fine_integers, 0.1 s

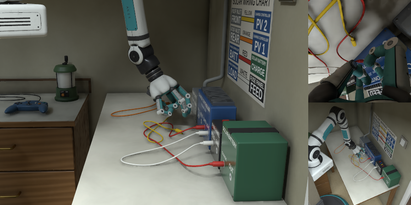R 600 -47 70, 38 -43 -82, 54 -62 57, 41, tips 0 28 100, 26 -8 108, 17 23 147, -17 23 147, -25 -8 109. Base. Camera -28 -1052 456, 45 85 -28, 89 -46 0
60032,-4716,7020,23919,9033,2874,4111,0,2807,10023,2561,-807,10796,1733,2295,14692,-1702,2328,14655,-2544,-847,10870,0,0,0

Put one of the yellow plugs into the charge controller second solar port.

59935,-4327,6337,24141,8289,2624,4086,0,2799,10030,2567,-813,10787,1762,2282,14699,-1757,2287,14626,-2474,-817,10873,21,-10,-2
